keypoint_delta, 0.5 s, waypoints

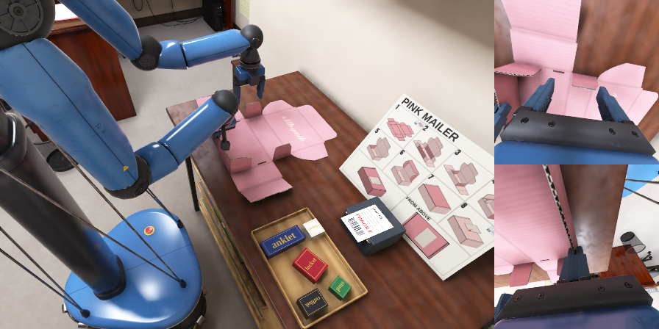R -85 697 733, -18 89 41, -91 1 -41, 3. L 25 662 896, 0 100 0, 91 0 41, 80. Base. Camera 764, 2 76 65, 100 -3 0

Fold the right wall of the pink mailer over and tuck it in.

R500510501495502495504502499 L514551509501499499501500499
